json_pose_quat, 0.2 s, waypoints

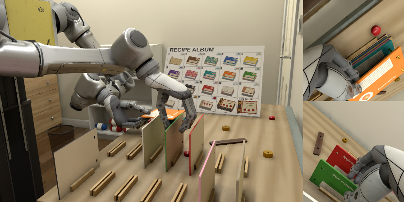R 712 -159 953, 0 0 -100, 100 9 0, 24, tips 15 30 134, 25 71 135, 7 71 135, -11 72 131. L 559 9 915, 100 2 2, -2 -2 100, 0, tips 17 -42 134, 25 -57 136, 6 -55 136, -11 -53 131. Base. Camera 912 -821 1198, -36 90 -25, 93 36 -4
{"right": {"position": [0.712, -0.159, 0.953], "rotation": [0.002, 0.676, 0.737, 0.001], "gripper": 0.024, "thumb": [0.015, 0.030, 0.134], "index": [0.025, 0.071, 0.135], "middle": [0.007, 0.071, 0.135], "ring": [-0.011, 0.072, 0.131]}, "left": {"position": [0.559, 0.009, 0.915], "rotation": [0.492, 0.495, 0.496, 0.516], "gripper": 0.000, "thumb": [0.017, -0.042, 0.134], "index": [0.025, -0.057, 0.136], "middle": [0.006, -0.055, 0.136], "ring": [-0.011, -0.053, 0.131]}, "base": [0.000, 0.000, 0.000]}

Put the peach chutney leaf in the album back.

{"left": {"position": [0.558, 0.011, 0.915], "rotation": [0.516, 0.471, 0.520, 0.492], "thumb": [0.015, -0.060, 0.128], "index": [0.023, -0.047, 0.132], "middle": [0.006, -0.052, 0.134], "ring": [-0.011, -0.049, 0.130]}}
